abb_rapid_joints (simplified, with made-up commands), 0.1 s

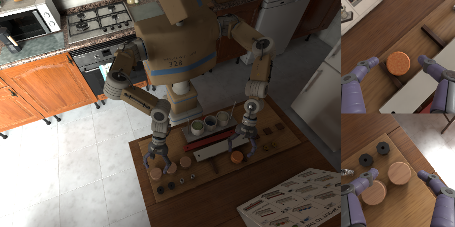R joints 109 24 -123 85 -71 -13 -82, 545 -343 93, 41 -33 -85, -62 -78 1, 70, tips 0 -44 146, 0 43 147. L joints 99 6 -118 59 -35 8 -156, 616 55 91, 45 -38 -81, -64 -77 0, 70, tips 0 43 146, 0 -43 147. Torso joints 525. Base. Camera 868 -324 963, -55 14 -82, 35 94 -7
T_ROB_R: MoveAbsJ [108.9,24.0,-123.0,84.7,-70.8,-13.2,-81.8], v10, fine, tool0;
T_ROB_R: g_MoveTo 69.8;
T_ROB_R: Set_thumb [0.0,-43.6,146.1];
T_ROB_R: Set_index [0.0,42.8,146.6];
T_ROB_L: MoveAbsJ [99.5,6.5,-117.8,59.3,-35.4,8.4,-156.5], v10, fine, tool0;
T_ROB_L: g_MoveTo 69.7;
T_ROB_L: Set_thumb [0.0,43.3,146.2];
T_ROB_L: Set_index [0.0,-43.0,146.9];
Set_torso [525.0];
Set_base [0.0,0.0,0.0];

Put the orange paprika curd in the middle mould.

T_ROB_R: MoveAbsJ [108.2,25.0,-123.4,84.2,-69.9,-13.9,-82.0], v80, fine, tool0;
T_ROB_R: g_MoveTo 70.2;
T_ROB_R: Set_thumb [0.0,-44.4,146.1];
T_ROB_R: Set_index [0.0,42.9,146.7];
T_ROB_L: MoveAbsJ [99.5,6.5,-117.8,59.6,-35.4,8.3,-156.4], v20, fine, tool0;
T_ROB_L: g_MoveTo 69.3;
T_ROB_L: Set_thumb [0.0,43.6,146.2];
T_ROB_L: Set_index [0.0,-42.7,146.8];
